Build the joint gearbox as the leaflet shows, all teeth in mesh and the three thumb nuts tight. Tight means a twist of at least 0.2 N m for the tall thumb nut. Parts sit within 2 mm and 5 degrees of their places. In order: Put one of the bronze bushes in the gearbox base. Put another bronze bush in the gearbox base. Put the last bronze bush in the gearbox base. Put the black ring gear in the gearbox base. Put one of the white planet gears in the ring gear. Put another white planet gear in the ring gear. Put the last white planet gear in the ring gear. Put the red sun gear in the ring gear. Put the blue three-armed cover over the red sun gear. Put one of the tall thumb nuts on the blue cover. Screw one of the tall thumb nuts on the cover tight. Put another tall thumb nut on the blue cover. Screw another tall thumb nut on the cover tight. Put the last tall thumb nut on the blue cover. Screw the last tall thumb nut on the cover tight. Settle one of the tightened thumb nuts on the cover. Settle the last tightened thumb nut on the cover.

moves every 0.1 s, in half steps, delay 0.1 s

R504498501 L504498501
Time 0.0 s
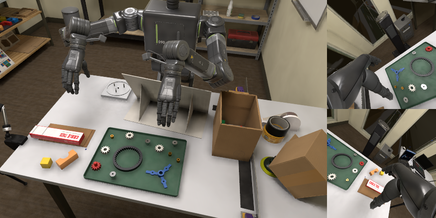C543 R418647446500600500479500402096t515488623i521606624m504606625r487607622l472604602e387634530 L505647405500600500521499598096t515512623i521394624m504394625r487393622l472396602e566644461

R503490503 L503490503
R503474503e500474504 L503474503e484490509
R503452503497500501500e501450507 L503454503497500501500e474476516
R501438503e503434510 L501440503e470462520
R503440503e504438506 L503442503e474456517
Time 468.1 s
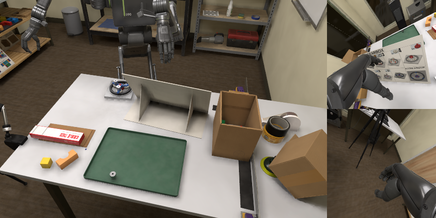C543 R301683581500600500430500429035t515522624i521572625m504572625r488573622l473574609e330606672 L502643502500600501483499599096t515512623i521394624m504394625r487393622l472396602e522650577

B502500503
B507500510
B515501522
B524502534
B533502544
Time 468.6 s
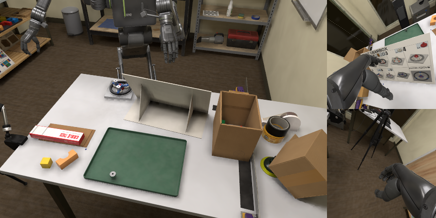C543 R306683568500600499434499425035t515522624i521572625m504572625r488573622l473574609e330606659 L512643500500600500477500597096t515512623i521394624m504394625r487393622l472396602e527650576

B540503553
B546504563
B550505570
B554505577
B556506580
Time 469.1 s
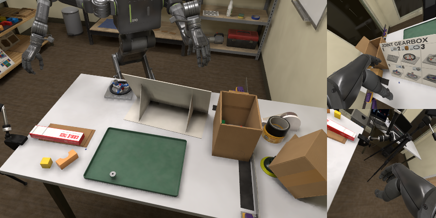C543 R337683512500600500453500412035t515522624i521572625m504572625r488573622l473574609e340606607 L553643494500600500456500590096t515512623i521394624m504394625r487393622l472396602e550650571

B558506581
B559506582
B558506580
B555506578
B551505572
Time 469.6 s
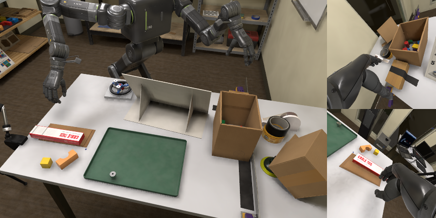C543 R393683455499600500481500402035t515522624i521572625m504572625r488573622l473574609e367606548 L605644500499600501432499573096t515512623i521394624m504394625r487393622l472396602e580650574

B547504566
B542503557
B535503549
B527502538
B519501527
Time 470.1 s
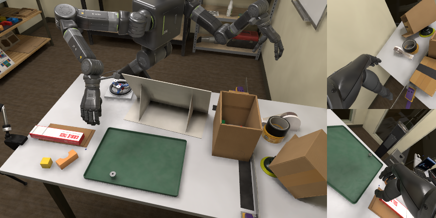C543 R440683427499600500501500400035t515522624i521572625m504572625r488573622l473574609e396606513 L638644513499600500418499558096t515512623i521394624m504394625r487393622l472396602e599650581

B511500515
hold
hold
hold
hold
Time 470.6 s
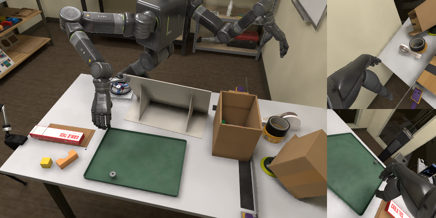C543 R445683425500600500503500400035t515522624i521572625m504572625r488573622l473574609e400606508 L641643515500600500417499556096t515512623i521394624m504394625r487393622l472396602e601650582

hold
R506502481500516500500
R508506458500536500500
R513512430500556500500
R518514412499570502500
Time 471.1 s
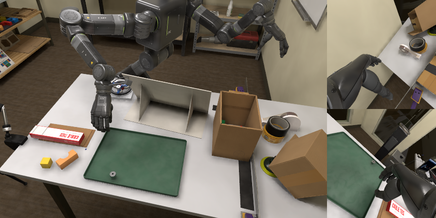C543 R446685418500600500484500401035t515522624i521572625m504572625r488573622l473574609e403609500 L642643515499600500417499556096t515512623i521394624m504394625r487393622l472396602e601650582

R520514402499578502500
R521514399499580502500
R521514399499582502500
R522516403499580502500
R520522409499576502500
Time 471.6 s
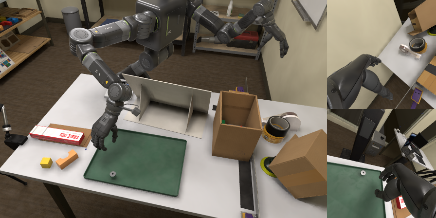C543 R451689394500600501427500431035t515522624i521572625m504572625r488573622l473574609e423618472 L642644515499600500417499556096t515512623i521394624m504394625r487393622l472396602e601650582

R517528416497572501500
R511550435497558501500
R508572460498542499500
R500572483499522502500
R500552496499512502500
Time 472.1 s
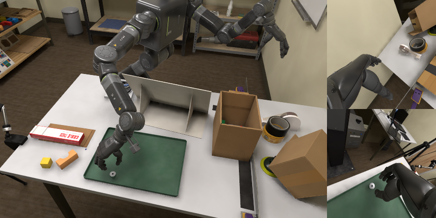C543 R454702380500600501406500467035t515522624i521572625m504572625r488573622l473574609e447628458 L642644515499600500417499556096t515512623i521394624m504394625r487393622l472396602e601650582

R499528504
R500512504
R499504504
hold
R499498502 L499498502
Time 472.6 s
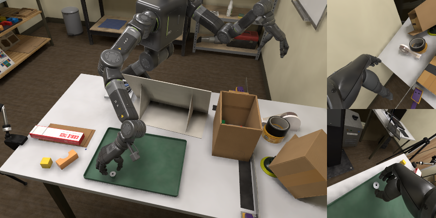C543 R453706380499600501405499469035t515522624i521572625m504572625r488573622l473574609e450630457 L642644515499600500417499556096t515512623i521394624m504394625r487393622l472396602e601650582

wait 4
R500494504
hold
hold
hold
Rt500499500i500501500
Rt500495501i501507501m500503500r500498499
Rt500484502i501519503m501513502r501483490l502491498
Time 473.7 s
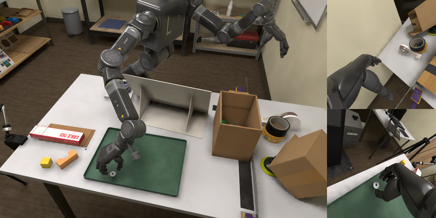C543 R453706380499600501405499469036t515521624i521573625m504572625r488572622l473574609e450630457 L642644515499600500417499556096t515512623i521394624m504394625r487393622l472396602e601650582

R501496503t500474500i502524501m502524501r501472474l505472486
Rt500473498i502521498m502528500r502474456l506466467
Rt500482497i502515496m502520498r500486458l504478456
Rm501510498r501497475
hold
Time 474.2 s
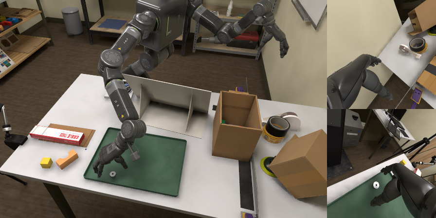C543 R454706380499600501405499469096t515489623i524603625m506605626r489540572l479538568e450630457 L642644515499600500417499556096t515512623i521394624m504394625r487393622l472396602e601650582

Rr501500498
Rt500504501i500498500m500496500r500500498l500501498
R499498504t500509501i500493500m500490500
R497500503499500497500t500512501i500492499m500488500
R497502503t500513500i500494498m500488500
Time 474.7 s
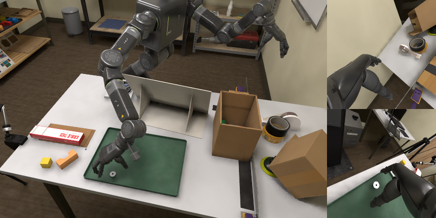C543 R454706380499600501405499469087t515495624i523596627m506599625r490540566l478539560e449630457 L642644515499600500417499556096t515512623i521394624m504394625r487393622l472396602e601650582

R497502503t500512500i500492499m500488500
R499506502t500513500i500488500m500488500
R499508502t500513500i500486500m500488500
R501512503t500512500i500487500m500488500
R500514504t500499500i500499500m500499500
